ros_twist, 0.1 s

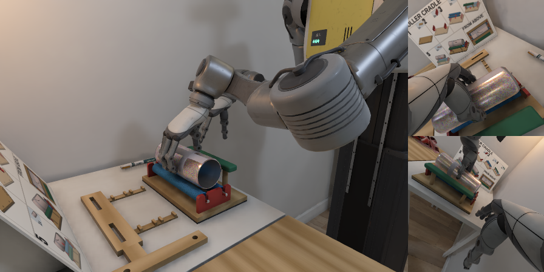R 369 -240 81, 9 3 -100, 93 34 10, 104, tips 9 -10 133, 25 112 135, 7 113 135, -11 113 131. L 517 -30 94, -13 -15 -98, -90 -39 18, 69, tips 12 -10 134, 25 -95 135, 7 -95 135, -11 -95 131. Base. Camera 635 615 351, -25 -93 -28, -97 26 1

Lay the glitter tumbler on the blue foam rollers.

right_twist: {linear: {x: 0.000, y: 0.000, z: 0.000}, angular: {x: 0.00, y: 0.00, z: 0.00}}
right_gripper: {position: 0.104}
right_thumb: {thumb_x: 0.000, thumb_y: 0.000, thumb_z: 0.000}
right_index: {index_x: 0.000, index_y: 0.000, index_z: 0.000}
right_middle: {middle_x: 0.000, middle_y: 0.000, middle_z: 0.000}
right_ring: {ring_x: 0.000, ring_y: 0.000, ring_z: 0.000}
left_twist: {linear: {x: 0.004, y: 0.002, z: -0.003}, angular: {x: -0.21, y: 0.52, z: 0.00}}
left_gripper: {position: 0.054}
left_thumb: {thumb_x: 0.000, thumb_y: 0.000, thumb_z: 0.000}
left_index: {index_x: 0.000, index_y: 0.000, index_z: 0.000}
left_middle: {middle_x: 0.000, middle_y: 0.000, middle_z: 0.000}
left_ring: {ring_x: 0.000, ring_y: 0.000, ring_z: 0.000}
cmd_vel: {linear: {x: 0.000, y: 0.000}, angular: {z: 0.00}}
